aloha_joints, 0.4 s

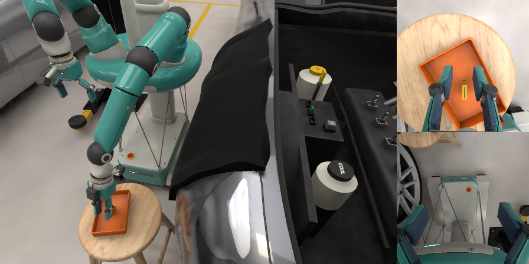R joints -25 36 110 -26 45 45, 436 -45 490, 0 0 -100, 0 -100 0, 96. L joints -1 86 54 -38 25 19, 681 98 221, 32 -7 -94, -20 -98 0, 30. Torso joints 416. Camera 985 484 952, -71 -15 -69, -21 98 1
[-0.021, 1.505, 0.944, -0.671, 0.443, 0.333, 0.31, -0.432, 0.633, 1.923, -0.452, 0.791, 0.785, 1.00, 0.416]

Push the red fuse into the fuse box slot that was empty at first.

[-0.036, 1.408, 1.047, -0.488, 0.525, -0.080, 0.31, -0.432, 0.633, 1.924, -0.452, 0.790, 0.785, 1.00, 0.416]
